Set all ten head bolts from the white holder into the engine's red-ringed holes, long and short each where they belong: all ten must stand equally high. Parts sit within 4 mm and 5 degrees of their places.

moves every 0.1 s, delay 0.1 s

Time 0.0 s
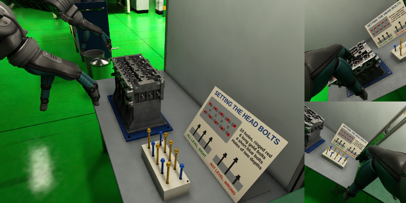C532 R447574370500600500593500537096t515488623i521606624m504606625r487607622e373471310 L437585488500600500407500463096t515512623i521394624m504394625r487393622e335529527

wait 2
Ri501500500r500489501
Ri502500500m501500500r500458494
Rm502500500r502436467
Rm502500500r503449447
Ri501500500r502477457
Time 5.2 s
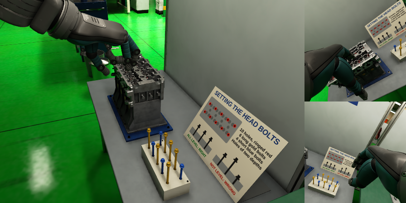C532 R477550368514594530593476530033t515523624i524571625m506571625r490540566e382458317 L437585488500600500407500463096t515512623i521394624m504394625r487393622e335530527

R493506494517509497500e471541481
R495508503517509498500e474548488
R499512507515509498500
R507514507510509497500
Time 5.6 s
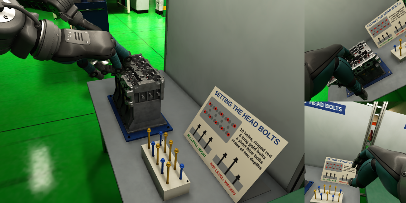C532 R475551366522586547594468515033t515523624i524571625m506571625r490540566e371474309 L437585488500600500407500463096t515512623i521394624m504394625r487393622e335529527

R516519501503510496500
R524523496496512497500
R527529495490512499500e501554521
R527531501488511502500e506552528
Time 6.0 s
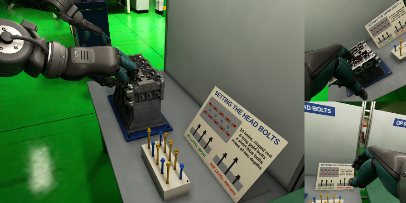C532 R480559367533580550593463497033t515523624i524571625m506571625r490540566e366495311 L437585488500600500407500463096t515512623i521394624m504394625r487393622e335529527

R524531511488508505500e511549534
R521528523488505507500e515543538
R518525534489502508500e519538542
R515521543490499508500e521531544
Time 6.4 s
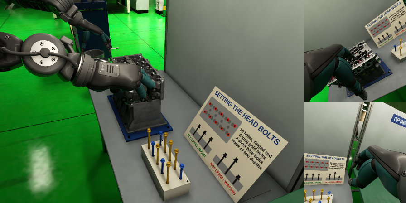C532 R490571371533589533594468493033t515523624i524571625m506571625r490540566e370514324 L437585488500600500407500463096t515512623i521394624m504394625r487393622e335529527

R513515551490496508500e523525546
R511509556490494508500e524519547
R508503559491492508500e524513547
R506498559492491508500e523507546
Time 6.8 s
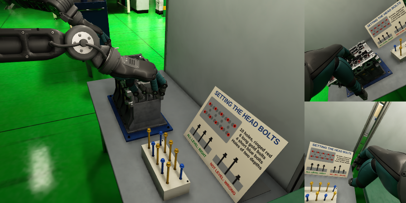C532 R495578387523595522597477499033t515523624i524571625m506571625r490540566e380525342 L437585488500600500407500463096t515512623i521394624m504394625r487393622e335530527

R503493559492490507500e522503544
R501489557493490506500e520499541
R499487553493490505500e518497538
R499485549493490505500e515494535
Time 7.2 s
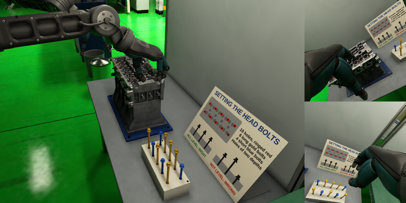C532 R496576414509599512598489516033t515523624i524571625m506571625r490540566e389527360 L437585488500600500407500463096t515512623i521394624m504394625r487393622e335529527

R497484544494490504500e514494532
R497484537495492503500e511493527
R496487531496493502500e509493522
R497489525496494502500e507494518
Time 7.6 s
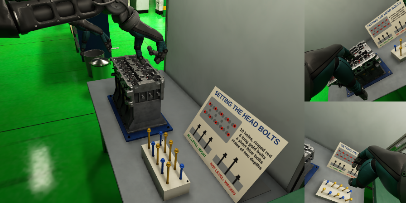C532 R495570432502600505595496530033t515523624i524571625m506571625r490540566e394524373 L437585488500600500407500463096t515512623i521394624m504394625r487393622e335529527

R497490519497495501500
R498493513498497501500
R499497507
R500499502
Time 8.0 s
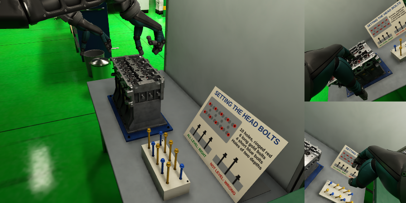C532 R494566440501600500593499536033t515523624i524571625m506571625r490540566e397522379 L437585488500600500407500463096t515512623i521394624m504394625r487393622e335530527

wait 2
R500500500
hold
R500500499 B500500501
R500500497 B500500502
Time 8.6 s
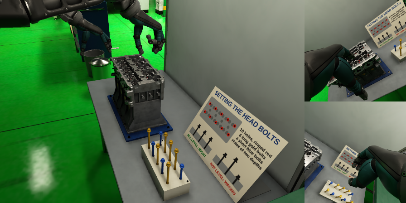C532 R494566441500600500593500537033t515523624i524571625m506571625r490540566e397522380 L437585488500600500407500463096t515512623i521394624m504394625r487393622e335530527

R500500495 B500500503
R500500494 B500500504
R500500492500501500500 B500500505
R500500491500502500500 B500500507
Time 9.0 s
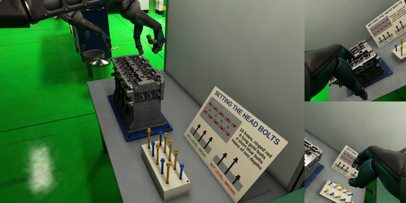C532 R494566441500600500593500537033t515523624i524571625m506571625r490540566e397522379 L436585489500600500408500462096t515512623i521394624m504394625r487393622e335530527

R500501490500502500500 B500500508
R500500489500502500500 B500500509
R500500486500502500500 B500500510
R501500485500502500500 B500500511
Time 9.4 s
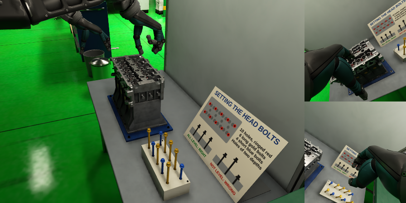C532 R494566441500600500593500537033t515523624i524571625m506571625r490540566e398523379 L435585492500600500408500460096t515512623i521394624m504394625r487393622e333530528

R500500484500502500500 B500500512
R500500483500503500500 B500500513
R500500481500503500500 B500500514
R501500480500503500500 B500500515
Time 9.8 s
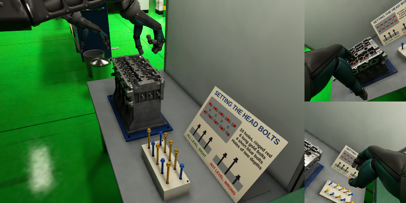C532 R494566441500600500593500537033t515523624i524571625m506571625r490540566e398524377 L433585497500600500410500457096t515512623i521394624m504394625r487393622e329530528

R500500478500503500500 B500500516
R500500477500503500500 B500500517
R500501476500503500500 B500500518
R501500475500504500500 B500500518
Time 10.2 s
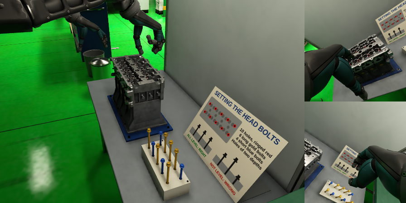C532 R494566440500600500593500537033t515523624i524571625m506571625r490540566e399525376 L430585503500600500412500453096t515512623i521394624m504394625r487393622e325530530

R500500474500504500500 B500500519
R500500473500504500500 B500500520
R500500472500504501500 B500500521
R500500471500505501500 B500500522
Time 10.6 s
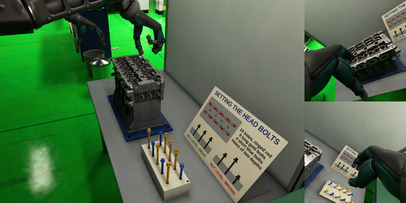C532 R494566440500600500593500537033t515523624i524571625m506571625r490540566e401526374 L426585510500600500415500448096t515512623i521394624m504394625r487393622e320530531

R500500470500505500500 B500500523
R500501469500505500500 B500500523
R501500469500504500500 B500500524
R500500468500505500500 B500500524
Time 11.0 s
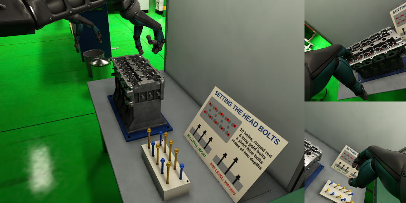C532 R494566440500600500593500537033t515523624i524571625m506571625r490540566e402526373 L421585518500600500418500442096t515512623i521394624m504394625r487393622e314530532

R500500467500505500500 B500500525
R500500466500505500500 B500500525
R501500466500505500500 B500500525
R500500466500505500500 B500500526
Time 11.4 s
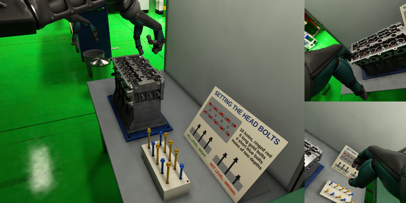C532 R494566440500600500593500537033t515523624i524571625m506571625r490540566e404526371 L415585526500600500423500437096t515512623i521394624m504394625r487393622e307530532

R500500465500505500500 B500500526
R500500465500505500500 B500500526
R500500464499505500500 B500500526
R499500465500506500500e493492475 B500500527
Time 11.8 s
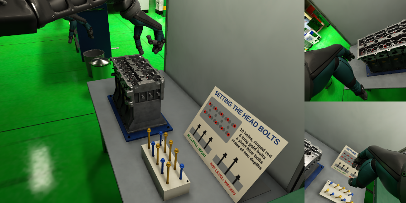C532 R494566440500600500593500537033t515523624i524571625m506571625r490540566e405524368 L408585534500600500427500431096t515512623i521394624m504394625r487393622e300530532

R500500465500506500500 B500500527
R500500464500505500500 B500500527
R500500464500505500500 B500500527
R500500464500505500500 B500500527
